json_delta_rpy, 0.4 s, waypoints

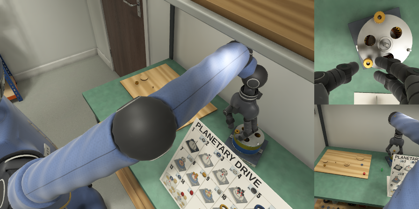R 840 -387 114, 0 0 -100, 4 -100 0, 29, tips 0 -26 177, 15 25 178, -15 25 178. Base. Camera 293 -747 844, 34 62 -71, 87 -49 -2

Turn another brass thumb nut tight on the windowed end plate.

{"arm": {"position": {"x": -0.1, "y": -3.1, "z": 0.8}, "rotation": {"roll": -0.2, "pitch": 0.2, "yaw": 24.6}, "grip": 0.18, "thumb": {"thumb_x": 0.0, "thumb_y": -0.5, "thumb_z": 0.1}, "index": {"index_x": 0.0, "index_y": -1.4, "index_z": -0.4}, "middle": {"middle_x": 0.0, "middle_y": -0.1, "middle_z": 0.1}}}
